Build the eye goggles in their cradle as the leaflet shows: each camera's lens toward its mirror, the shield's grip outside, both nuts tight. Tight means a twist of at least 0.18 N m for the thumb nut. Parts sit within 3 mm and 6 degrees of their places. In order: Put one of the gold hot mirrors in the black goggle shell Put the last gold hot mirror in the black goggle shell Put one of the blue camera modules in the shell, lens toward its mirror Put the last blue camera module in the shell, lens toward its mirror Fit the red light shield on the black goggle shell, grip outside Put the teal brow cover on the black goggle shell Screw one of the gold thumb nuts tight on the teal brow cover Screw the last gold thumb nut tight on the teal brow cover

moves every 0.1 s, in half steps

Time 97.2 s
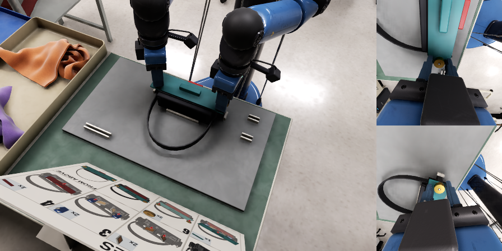C560 R481642367500600500478500598034e493599444 L526642347500600499538500593034e579603404

R500500500502392499500 L498500501500392500500
R500498500500392500500 L500500500500390500500
R500498500499392498500 L500500500500392500500
R500500500500392500500 L501498502501392502500
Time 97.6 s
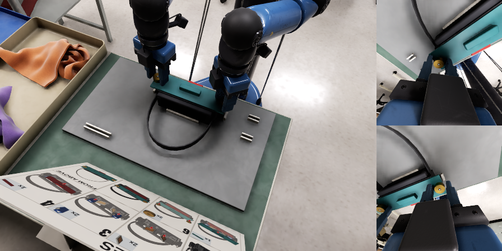C560 R481642367500600500419500558034e493599444 L526642347500600499466501594034e579603404

R500500500500392500500 L501498502501392502500
R501500502500392500500 L500500500500392500500
R501498502500392500500 L500500500500392500500
R500498500500392500500 L500500500500392500500
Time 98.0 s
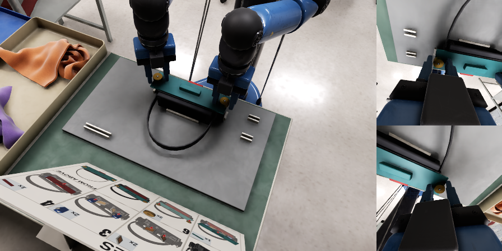C560 R481642367500600500405500469034e493599444 L526642347500600500404500529034e579603404

R500500500500392500500 L500500500500392500500
R500500500500392500500 L500500500498392501500
R500500500500392500500 L500500500498392501500
R500498500499392498500 L501498502500392500500
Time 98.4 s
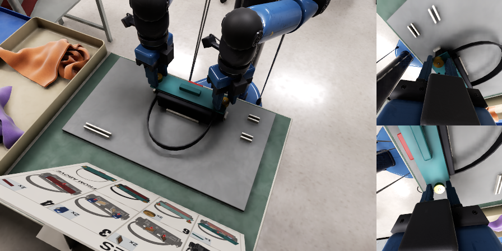C560 R481642367500600501459501409034e493599444 L526642347500600499414500449034e579603404

R500498500499392498500 L500498500501392502500
R500500500500392500500 L500500500500392503500
R500500500498392501500 L500500500500392500500
R500500500498400501500 L500500500500400500500
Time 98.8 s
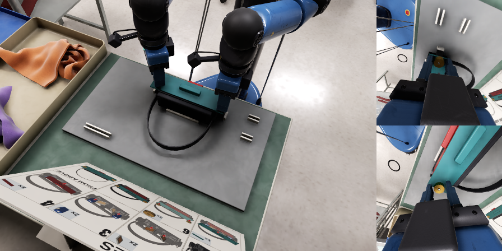C560 R481642367500600500529500404034e493599444 L526642347500600500470499405034e579603404

R501500502500418500500 L500500500500418500500
R501498502500444500500 L501500502500446500500
R500498500500476500500 L500498500500476500500
hold
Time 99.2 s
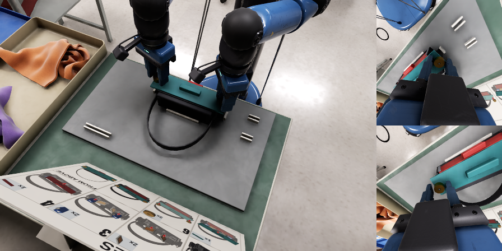C560 R481642367500600500574500433034e493599444 L526642347500600500523500403034e579603404

R500500500500500500500
R500500500500500500478 L500500500500500500478
hold
hold
